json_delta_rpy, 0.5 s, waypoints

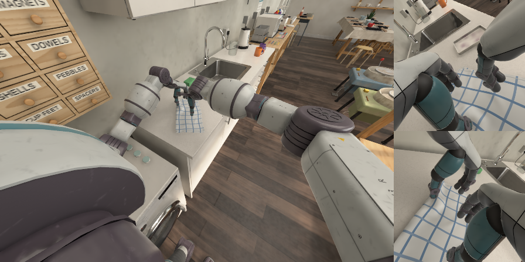R 655 438 993, -3 8 -100, 80 59 3, 69, tips 21 13 154, 30 103 154, 6 103 154. L 699 550 989, 2 -5 -100, -100 1 -2, 70, tips 21 -13 153, 30 -103 155, 6 -103 154. Head 33 49. Camera 110 42 1535, 55 36 -75, 54 -84 0

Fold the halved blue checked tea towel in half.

{"right": {"position": {"x": 55.2, "y": 16.4, "z": -15.5}, "rotation": {"roll": -0.4, "pitch": -0.3, "yaw": 13.6}, "thumb": {"thumb_x": 0.1, "thumb_y": -0.3, "thumb_z": 0.0}, "index": {"index_x": 0.0, "index_y": -0.4, "index_z": 0.0}, "middle": {"middle_x": 0.0, "middle_y": -0.5, "middle_z": 0.0}}, "left": {"position": {"x": -54.4, "y": -20.2, "z": -18.2}, "rotation": {"roll": -1.6, "pitch": 0.0, "yaw": 14.3}, "thumb": {"thumb_x": 0.1, "thumb_y": 0.3, "thumb_z": 0.0}, "index": {"index_x": 0.0, "index_y": 0.4, "index_z": 0.0}, "middle": {"middle_x": 0.1, "middle_y": 0.4, "middle_z": 0.0}}}
